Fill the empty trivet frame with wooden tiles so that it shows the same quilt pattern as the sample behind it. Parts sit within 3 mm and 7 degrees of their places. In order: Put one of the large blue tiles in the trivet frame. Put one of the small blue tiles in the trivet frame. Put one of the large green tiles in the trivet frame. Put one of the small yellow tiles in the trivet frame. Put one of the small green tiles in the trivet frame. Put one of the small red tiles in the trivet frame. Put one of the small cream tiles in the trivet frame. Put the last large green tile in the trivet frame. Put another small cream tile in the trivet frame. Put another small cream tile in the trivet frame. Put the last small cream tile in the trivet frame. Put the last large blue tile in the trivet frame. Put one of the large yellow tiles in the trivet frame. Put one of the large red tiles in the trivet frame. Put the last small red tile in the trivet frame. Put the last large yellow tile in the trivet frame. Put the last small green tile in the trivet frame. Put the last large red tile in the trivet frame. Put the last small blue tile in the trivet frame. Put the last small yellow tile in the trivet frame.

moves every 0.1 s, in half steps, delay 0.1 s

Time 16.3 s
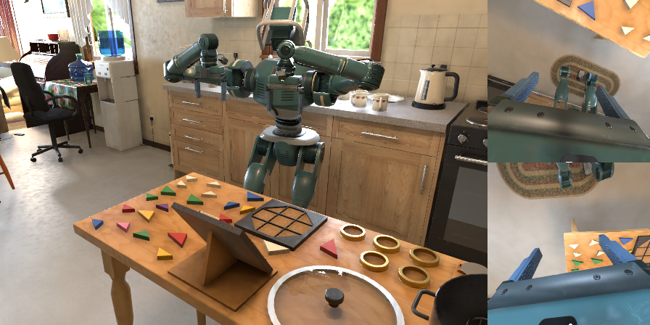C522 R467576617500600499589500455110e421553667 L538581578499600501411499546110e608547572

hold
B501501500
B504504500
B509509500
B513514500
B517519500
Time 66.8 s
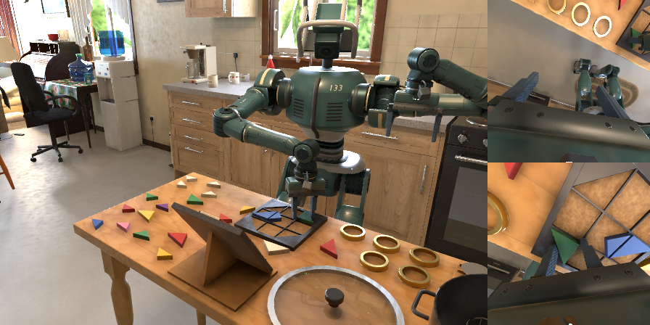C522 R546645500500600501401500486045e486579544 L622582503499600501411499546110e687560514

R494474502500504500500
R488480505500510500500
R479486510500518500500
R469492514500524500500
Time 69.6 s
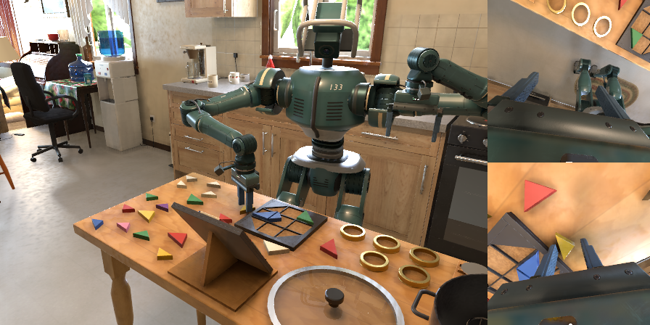C522 R501647521501600501452500588045e454579577 L622582503499600501411499546110e687560514

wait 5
R500500500500500500497
hold
hold
R500500500500500500497
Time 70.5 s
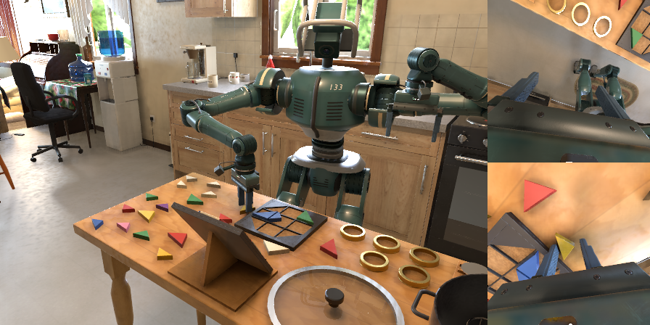C522 R501647521501600500452500588042e454579577 L622582503499600501411499546110e687560514

hold
R500500500500500500497
hold
R500500500500500500497
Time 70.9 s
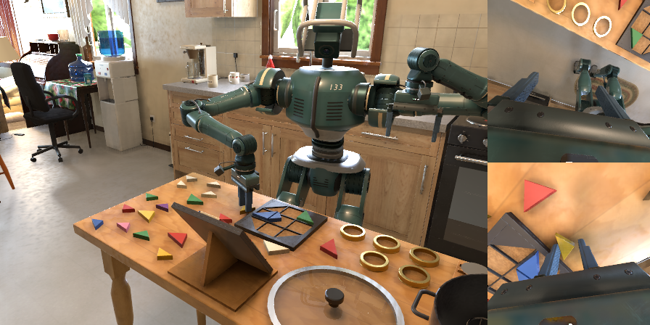C522 R501647521501600500452500588036e454579577 L622582503499600501411499546110e687560514

hold
R500500500500500500497
hold
R500500500500500500497
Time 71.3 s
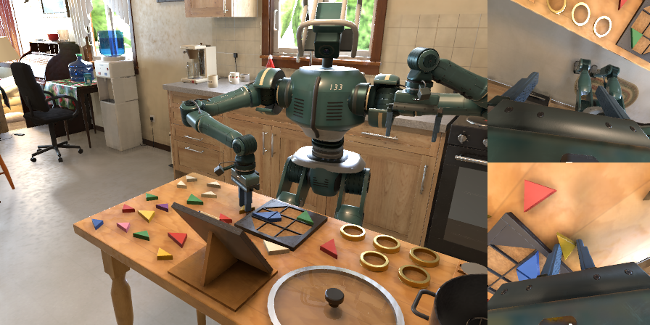C522 R501647521501600500452500588030e454579577 L622582503499600501411499546110e687560514

hold
R500500500500500500497
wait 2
R500482500
R500466500
R502462499500496500500
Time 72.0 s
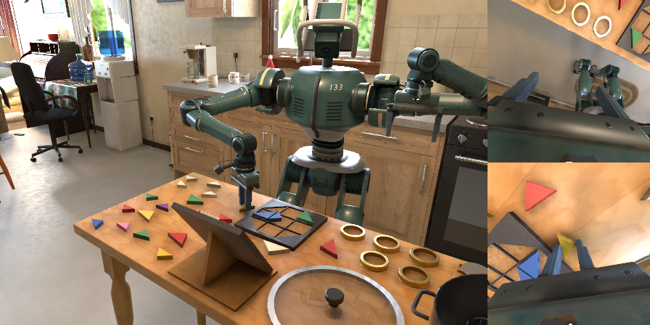C522 R501645521501600500452500588028e454579577 L621582503499600501411499546110e687560514

R505468496500490500500
R509476492500482500500
R513484491500474500500
R518494490500468500500
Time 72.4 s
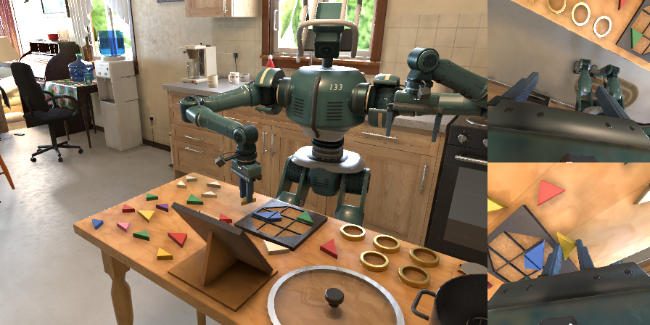C522 R502639519501600500444500583028e453576576 L622582503499600501411499546110e687560514

R519498489500464500500e513492475
R522500489500464500500
R522500489500462500500
R521500490500462500500
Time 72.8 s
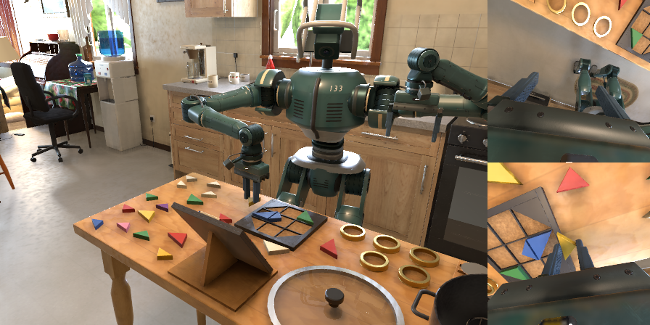C522 R506638517501600501424500565028e456575572 L622582503499600501411499545110e687561514

R518500490500464500500
R519500489500464500500
R519500489500462500500
R519500489500462500500
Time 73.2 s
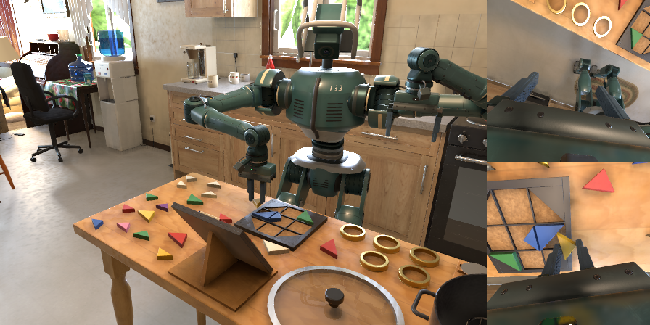C522 R510638514500600501409500541028e458575568 L621582503499600501411499546110e687560514

R519500489500462500500
R521498487500464500500
R519498486500464500500
R521500487499462498500
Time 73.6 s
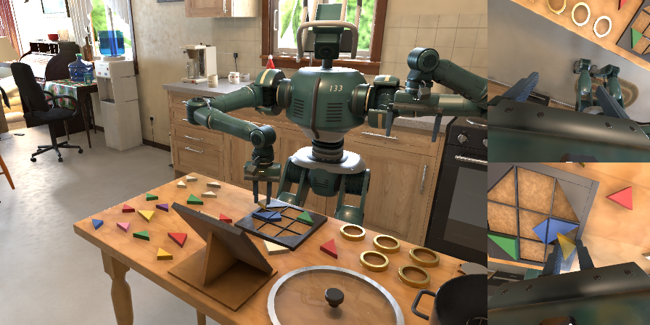C522 R515638511500600501401500514028e461575563 L622582503499600501411499546110e687560514

R519500489499462498500
R519500489500464500500
R521500487498464501500
R522500489498462501500
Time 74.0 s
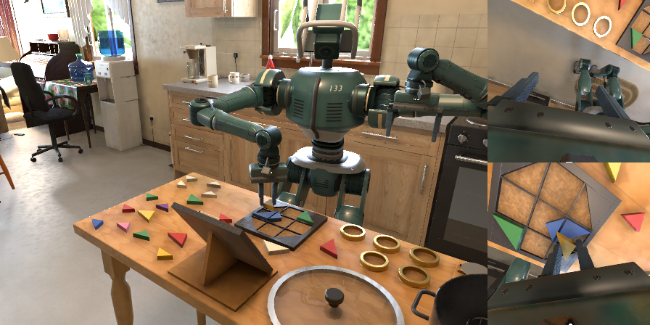C522 R519638508500600501401500485028e464574560 L621582503499600501411499546110e687560514

R519498489500462500500
R519500489500462500500
R519502489500464500500
R522500489500464500500
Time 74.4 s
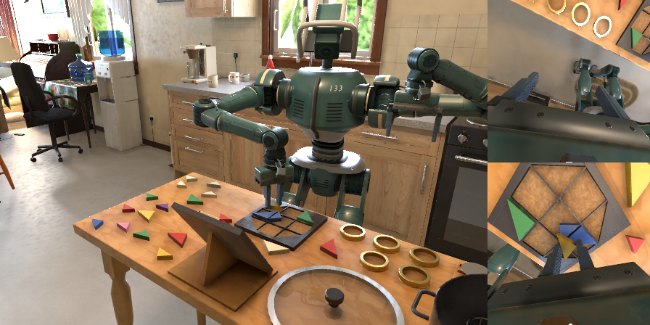C522 R524638505499600500409500458028e468574556 L622582503499600501411499546110e687560514

R522498489500462500500e518492484
R521498487500462500500
R521500487500464500500
R518504490500468500500
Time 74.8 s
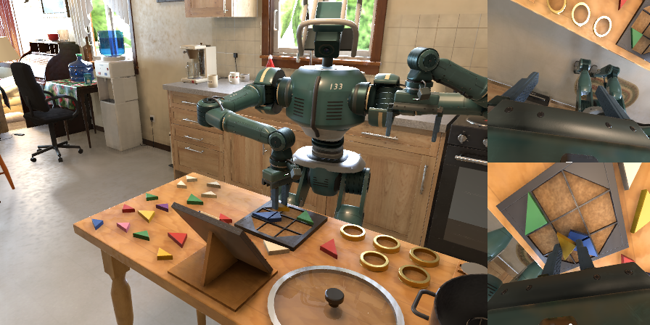C522 R528638503499600501425500434028e472573552 L622582503499600501411499546110e687559514

R516504491500472500500
R510506494499480498500
R507508496499486498500
R503510497500492500500
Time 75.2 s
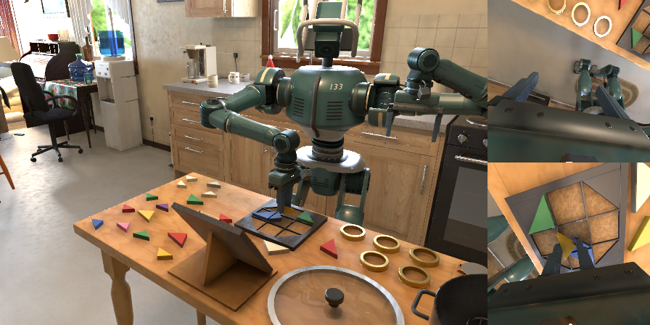C522 R531639501499600500438500421028e475574550 L622582503499600501411499546110e687560514

R502510499
R500508500
R498504501
R498502501
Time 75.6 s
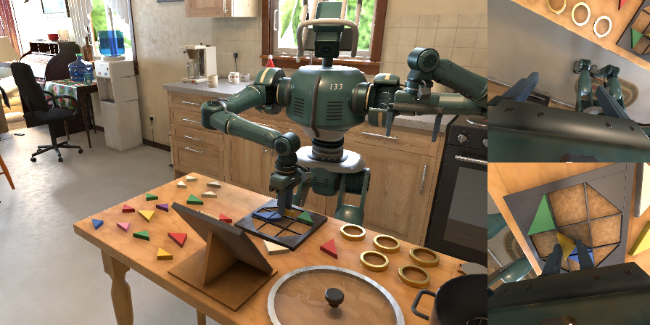C522 R532641501499600500440500420028e475575550 L622582503499600501411499546110e687560514

hold
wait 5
R499502498
R500504497
R500506497
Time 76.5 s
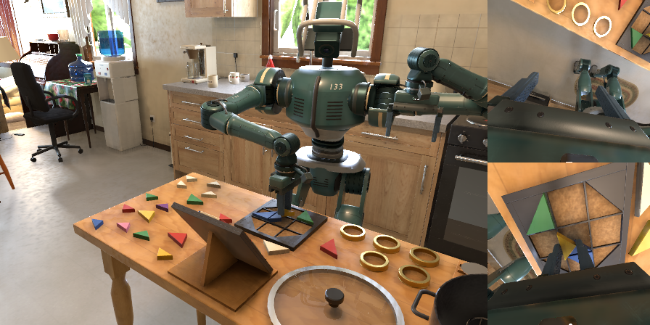C522 R531641500499600500440500420028e475575550 L622582503499600501411499546110e687560514

R500508500
R500510500
R500512500
R500510500
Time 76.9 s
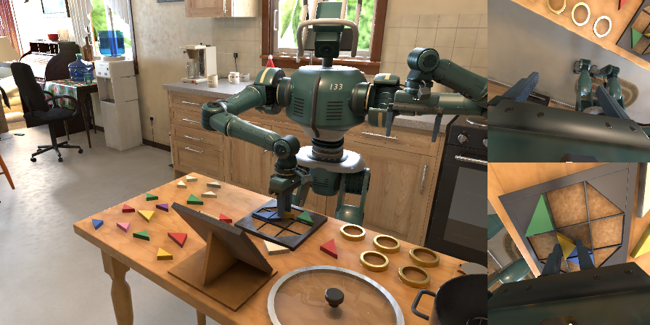C522 R532643500499600500440500420028e476576550 L622582503499600501411499546110e687560514

R500506500
R500504500
hold
hold
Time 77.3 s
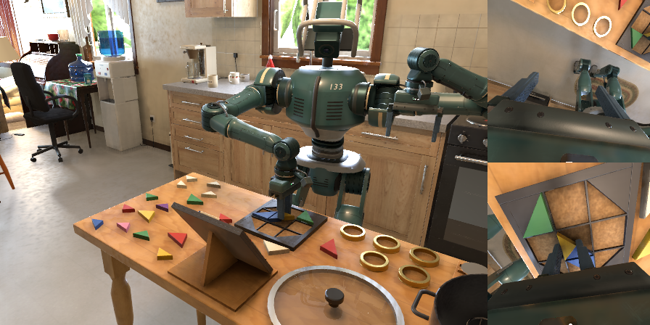C522 R532644500499600500440500420028e476577550 L622582503499600501411499546110e687560514

hold
hold
hold
hold
R500500500500500500504
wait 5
R502496499
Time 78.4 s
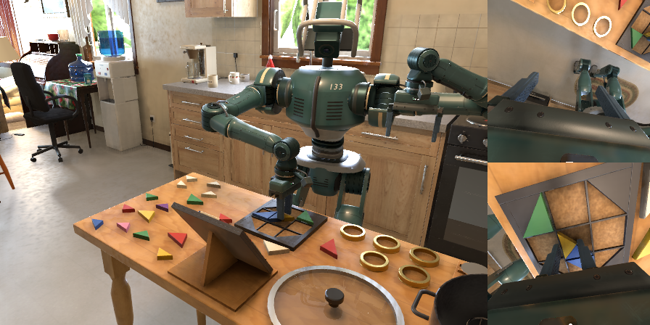C522 R532644500499600500440500420032e476577550 L622582503499600501411499546110e687560514

R502490499
R499482498
R500480500
R500488500
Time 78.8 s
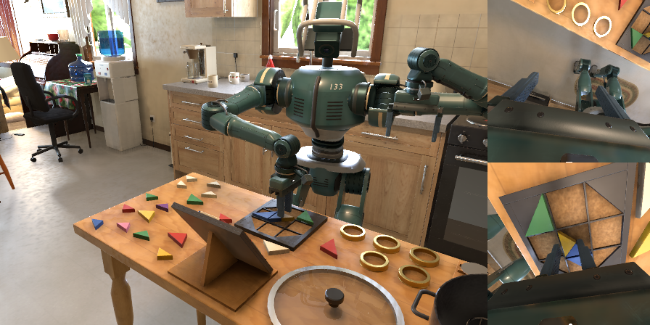C522 R532642500499600500440499420032e476575550 L622582503499600501411499546110e687560514

R500496500
hold
hold
R487494503500500500508
R474490510
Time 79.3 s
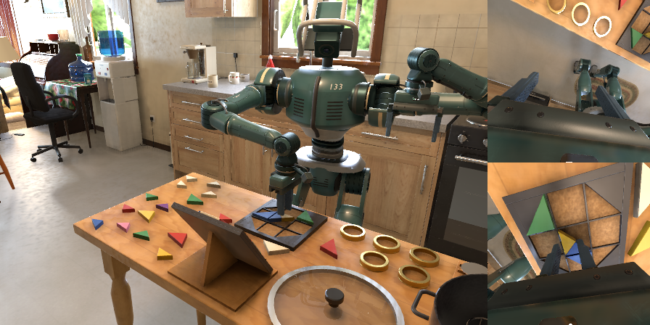C522 R531641500499600500440500420032e475575550 L622582503499600501411499546110e687560514

R458490516500498500500
R443492520
R429496525500498500500
R417500530500496500500
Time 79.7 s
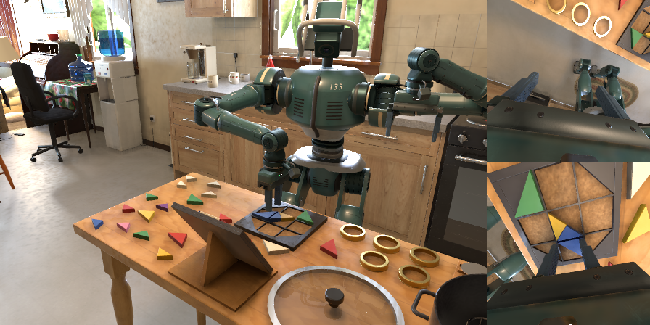C522 R521638504499600500441499419040e469573555 L622582503499600501411499546110e687560514

R413502531
R413500531503496500500
R413500531
R412500530500498500500
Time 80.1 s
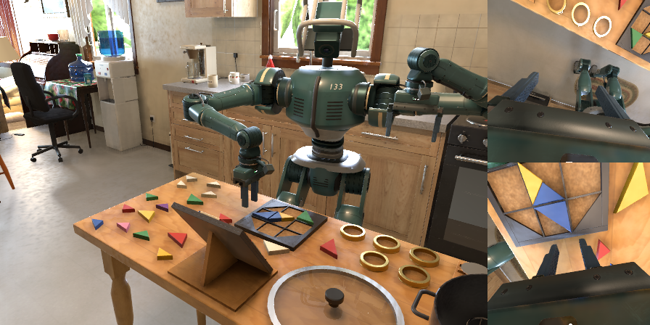C522 R502638511499600500443500418040e458572568 L622582503499600501411499546110e687560514

R412500530500498500500
R410500528500496500500
R410500528
R410500531500498500500
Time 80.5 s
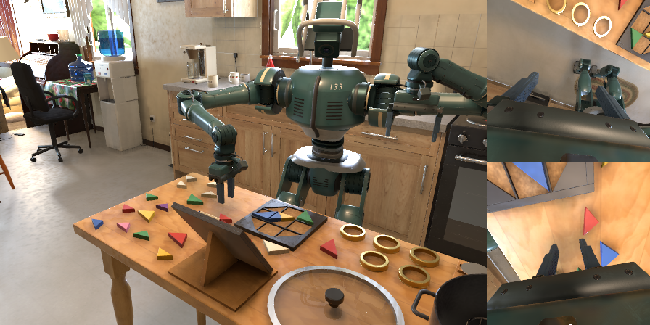C522 R483638517500600500445500416040e450571583 L622582503499600501411499546110e687560514

R410500531501496502500e482488556
R410500528
R407498528500498500500
R407500531500496500500
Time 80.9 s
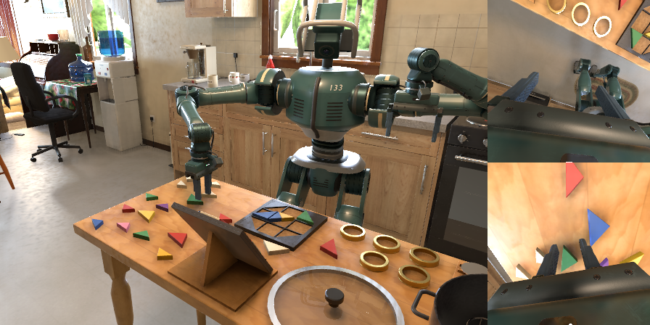C522 R464638524499600500447500415040e446570595 L622582503499600501411499546110e687560514

R410502531
R413502528500498500500
R410502528500498500500
R409500527501496502500
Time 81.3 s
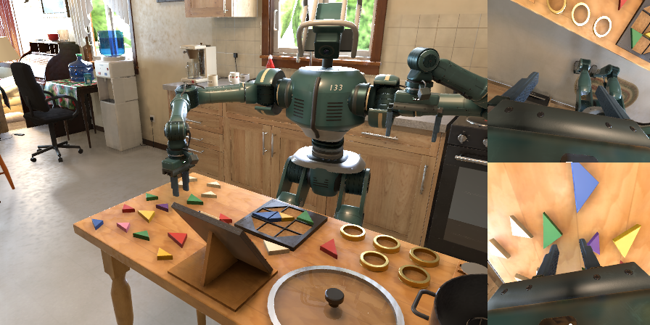C522 R444639531500600500449500414040e445570605 L622582503499600501411499546110e687560514

R410500528
R413500528498498501500
R422506529498498501500
R433512524500498500500e500498503
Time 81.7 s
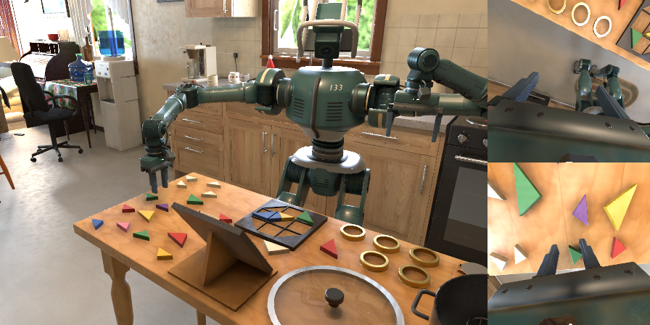C522 R425639537499600500451500413040e445570609 L622582503499600501411499546110e687560514

R454520517500498500500
R468522509
R484526506
R494526502
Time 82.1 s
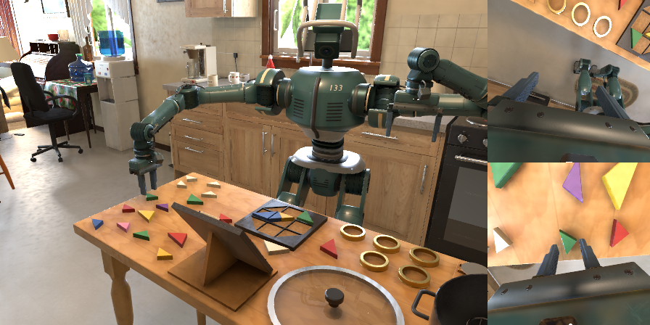C522 R416643540500600500452500412040e445571609 L622582503499600501411499546110e687560514

R500522500
R500514497
R500508500
hold
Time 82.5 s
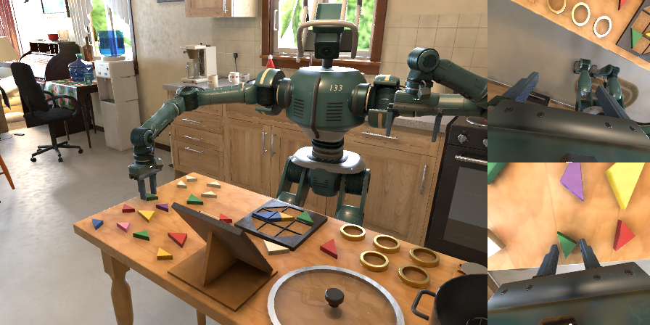C522 R415647540500600500452500412040e445572608 L622582503499600501411499546110e687560514

hold
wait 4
R500500500500500500497
hold
R500500500500500500497
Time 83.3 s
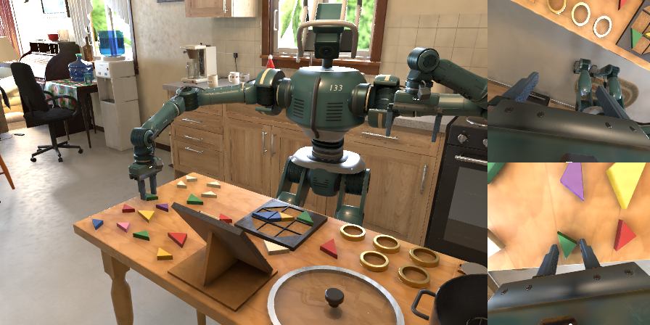C522 R415647541499600500452500412038e445572608 L622582503499600501411499546110e687560514

hold
R500500500500500500497
hold
R500500500500500500497
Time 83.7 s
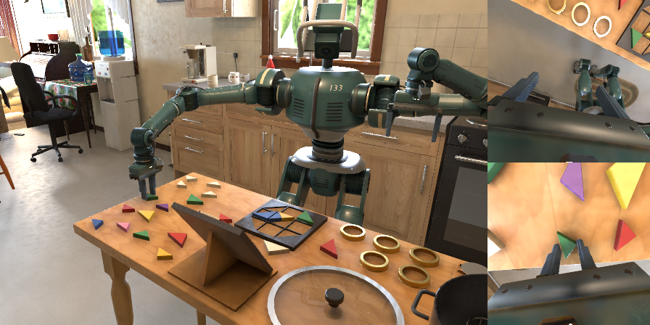C522 R415647541499600500452500412032e445572608 L622582503499600501411499546110e687560514

hold
R500500500500500500497
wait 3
R500482500
R502464499
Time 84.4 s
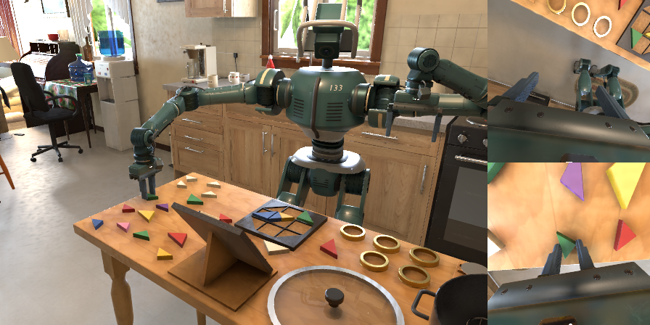C522 R415647541499600500452500412028e445572608 L622582503499600501411499546110e687560514

R512460495500504500500
R526468490500510500500
R542478484500518500500
R557484477500526500500
